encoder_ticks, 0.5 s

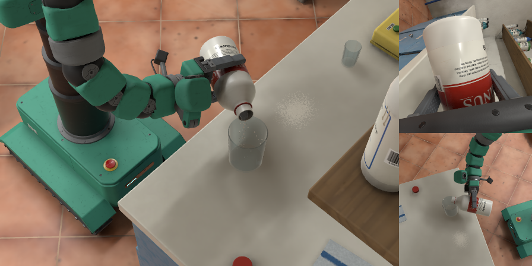R joints 28 20 -2 23 -102 -28 114, 626 29 124, 30 93 -23, 0 24 97, 79. Torso joints 400. Camera 1157 -602 1171, -39 38 -84, 72 70 -1
2372,2275,2027,2309,893,1732,3343,79,400

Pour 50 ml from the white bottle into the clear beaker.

2372,2275,2027,2309,893,1731,3344,69,400
